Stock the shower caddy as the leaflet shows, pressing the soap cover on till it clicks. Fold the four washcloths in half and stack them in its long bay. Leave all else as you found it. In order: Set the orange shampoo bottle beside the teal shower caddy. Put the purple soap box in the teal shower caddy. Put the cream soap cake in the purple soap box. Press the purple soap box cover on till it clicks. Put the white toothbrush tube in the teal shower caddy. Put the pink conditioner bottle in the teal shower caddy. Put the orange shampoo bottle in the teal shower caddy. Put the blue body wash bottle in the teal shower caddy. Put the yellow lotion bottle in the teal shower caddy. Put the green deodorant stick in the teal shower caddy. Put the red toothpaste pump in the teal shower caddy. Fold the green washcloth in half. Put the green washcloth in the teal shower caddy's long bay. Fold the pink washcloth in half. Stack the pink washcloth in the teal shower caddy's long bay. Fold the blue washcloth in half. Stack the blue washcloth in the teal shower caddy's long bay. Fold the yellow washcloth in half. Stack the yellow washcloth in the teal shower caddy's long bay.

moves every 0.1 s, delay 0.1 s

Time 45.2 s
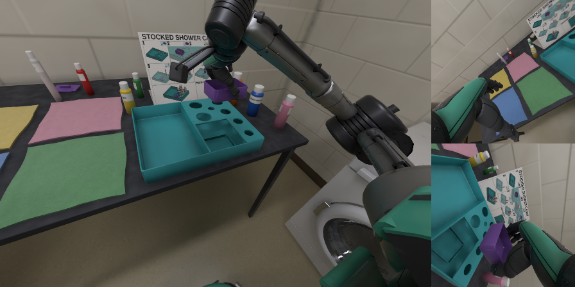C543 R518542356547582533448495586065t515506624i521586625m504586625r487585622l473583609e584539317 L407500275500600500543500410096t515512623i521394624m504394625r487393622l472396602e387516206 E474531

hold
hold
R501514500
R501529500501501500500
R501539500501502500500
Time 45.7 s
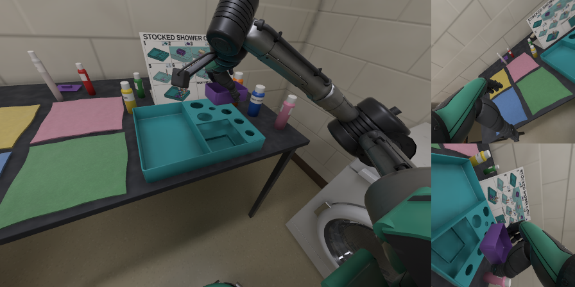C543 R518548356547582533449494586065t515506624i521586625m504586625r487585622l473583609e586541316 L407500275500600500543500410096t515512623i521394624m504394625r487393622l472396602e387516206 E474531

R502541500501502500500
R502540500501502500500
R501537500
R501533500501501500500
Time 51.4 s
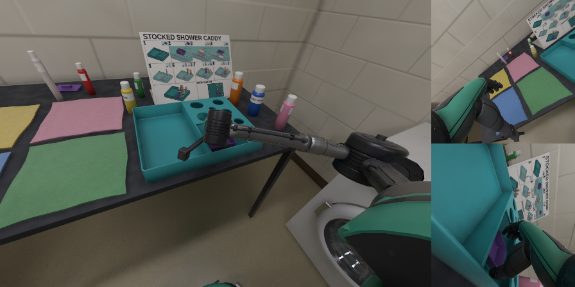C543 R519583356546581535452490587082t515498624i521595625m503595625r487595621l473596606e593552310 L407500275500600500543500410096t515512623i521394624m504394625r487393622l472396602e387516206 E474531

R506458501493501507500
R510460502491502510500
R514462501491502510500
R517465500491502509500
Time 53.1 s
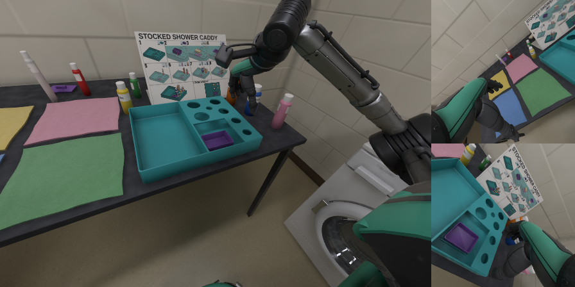C543 R530551356524597511458500591082t515498624i521595625m503595625r487595621l473596606e604541306 L407500274500600500543500410096t515512623i521394624m504394625r487393622l472396602e387516209 E474531

B509503454
B510503447
B511503439
B512503433
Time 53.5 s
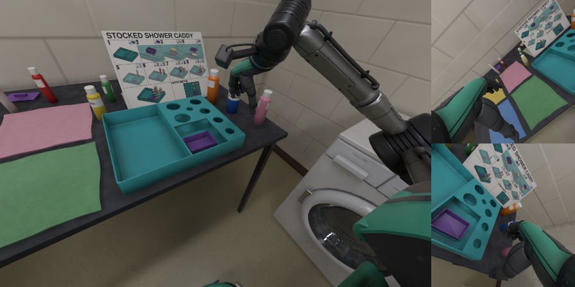C543 R530551356524597511458500591082t515498624i521595625m503595625r487595621l473596606e605541305 L407500275500600500543500410096t515512623i521394624m504394625r487393622l472396602e387516210 E474531

B513504427
B513504423
B514504420
B515504418
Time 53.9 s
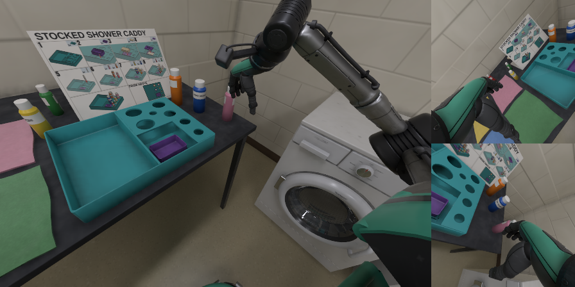C543 R530551356524597511458500591082t515498624i521595625m503595625r487595621l473596606e605541304 L407500275500600500543500410096t515512623i521394624m504394625r487393622l472396602e386516211 E474531

B515504417
B515504418
B515504419
B514504421
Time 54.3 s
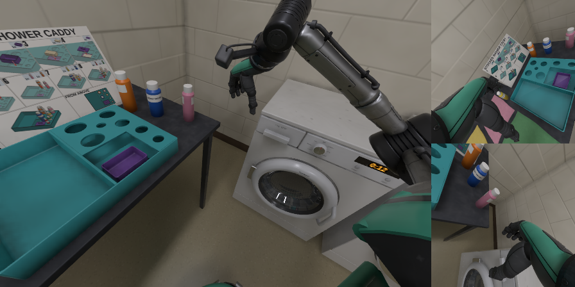C543 R530551356524597511458500591082t515498624i521595625m503595625r487595621l473596606e605541304 L407500275500600500543500410096t515512623i521394624m504394625r487393622l472396602e386516211 E474531

B513504425
B512504431
B511503437
B510503443
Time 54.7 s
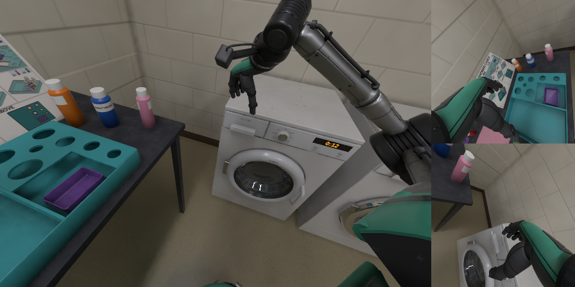C543 R530551356524597511458500591082t515498624i521595625m503595625r487595621l473596606e605541305 L407500275500600500543500410096t515512623i521394624m504394625r487393622l472396602e386516210 E474531

B509503451
B507502459
B506502468
B504502478
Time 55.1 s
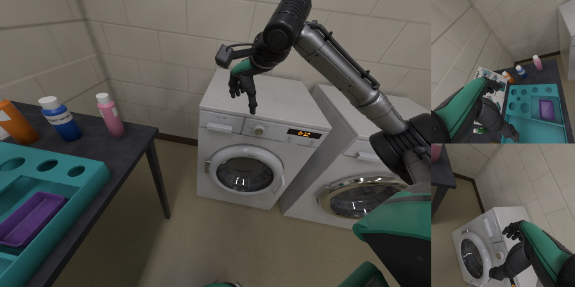C543 R530551356524597511458500591082t515498624i521595625m503595625r487595621l473596606e604541306 L407500275500600500543500410096t515512623i521394624m504394625r487393622l472396602e387516208 E474531

B502501488
B502502495
B508509495
B516519491
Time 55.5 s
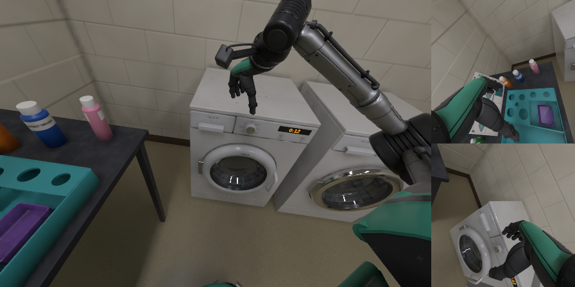C543 R530551356523597511458500591082t515498624i521595625m503595625r487595621l473596606e601541307 L407500275500600500543500410096t515512623i521394624m504394625r487393622l472396602e385516207 E474531

B524529486
B530536483
B533540480
B533540480
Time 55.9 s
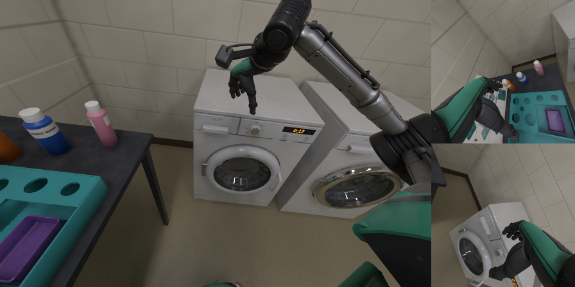C543 R530551356524597511458500591082t515498624i521595625m503595625r487595621l473596606e601541306 L407500275500600500543500410096t515512623i521394624m504394625r487393622l472396602e384516208 E474531

B530537481
B525531484
B518522489
B510512494
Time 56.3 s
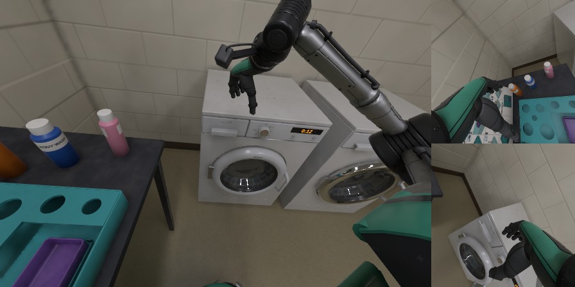C543 R530551356524596511458500591082t515498624i521595625m503595625r487595621l473596606e603540306 L407500275500600500543500410096t515512623i521394624m504394625r487393622l472396602e387516207 E474531

R504499499500500501500
hold
hold
hold
